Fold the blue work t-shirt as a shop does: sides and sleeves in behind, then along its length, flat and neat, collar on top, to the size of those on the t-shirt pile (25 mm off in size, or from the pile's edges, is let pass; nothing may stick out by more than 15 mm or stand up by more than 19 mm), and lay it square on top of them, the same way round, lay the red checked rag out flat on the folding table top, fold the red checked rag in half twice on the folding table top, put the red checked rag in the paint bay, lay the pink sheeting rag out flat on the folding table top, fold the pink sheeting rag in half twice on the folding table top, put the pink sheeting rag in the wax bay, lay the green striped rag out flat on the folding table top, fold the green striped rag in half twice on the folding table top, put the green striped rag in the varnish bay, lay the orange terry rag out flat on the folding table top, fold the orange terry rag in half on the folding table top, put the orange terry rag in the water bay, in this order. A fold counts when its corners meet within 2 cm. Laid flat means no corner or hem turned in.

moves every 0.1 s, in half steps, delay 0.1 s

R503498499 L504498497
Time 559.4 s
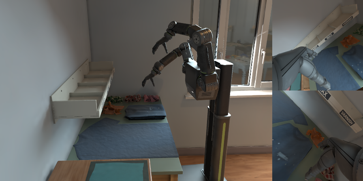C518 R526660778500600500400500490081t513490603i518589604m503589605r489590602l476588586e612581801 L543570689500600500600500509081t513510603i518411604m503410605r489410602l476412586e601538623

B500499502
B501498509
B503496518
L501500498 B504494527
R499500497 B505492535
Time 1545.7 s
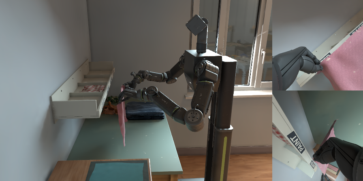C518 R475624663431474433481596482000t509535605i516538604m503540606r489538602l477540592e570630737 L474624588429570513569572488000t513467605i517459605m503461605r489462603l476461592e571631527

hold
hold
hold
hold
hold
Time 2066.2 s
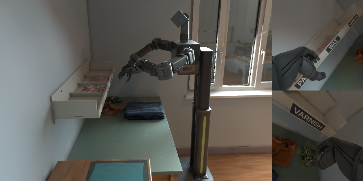C518 R473639798495600502409495541030t512518605i518561605m503561605r489561602l477563592e551572834 L475618684460591514585542470040t513488605i518435606m503435605r490434602l477432592e541584600

hold
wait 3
R502498496
L503500499
hold
hold
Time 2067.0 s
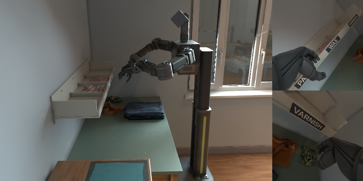C518 R473639797495600502409495541030t512518605i518561605m503561605r489561602l477563592e551572834 L475618684460591514585542470040t513488605i518435606m503435605r490434602l477432592e541584600

hold
R502500501
R502506501e495502497 L503506499e497506501
R503520499e495514497 L503520499e497520501
R503538499e496534498 L501538498e497538501
R503554499e496554498 L501554498e499554502
R503566499e495560497 L501566498e499562502
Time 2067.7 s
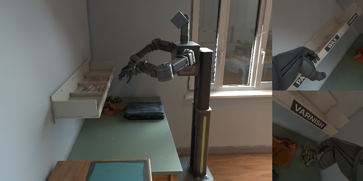C518 R473644797495600502409495541030t512518605i518561605m503561605r489561602l477563592e551576834 L475622683460591514585542470040t513488605i518435606m503435605r490434602l477432592e541589600

R503566499e495562497 L502566501e499564502
R503560499e495558497 L503562499e499560502
R503554499e496556498 L503554499e499556502
R503550499e496552498 L503550499e499552502
R503544499e498546499 L503544499e499548502
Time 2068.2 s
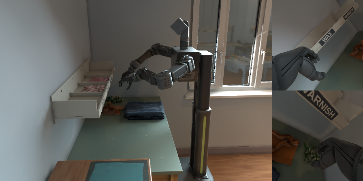C518 R473658797495600502409495541030t512518605i518561605m503561605r489561602l477563592e550588834 L475636683460591514585542470040t513488605i518435606m503435605r490434602l477432592e541601600

R502544501e496544498 L503544499e497546501
R502546501e496548498 L503548499e497550501
R501546498e498552499 L503546499e497550501
R501536498e500548500 L503536499e497544501
hold
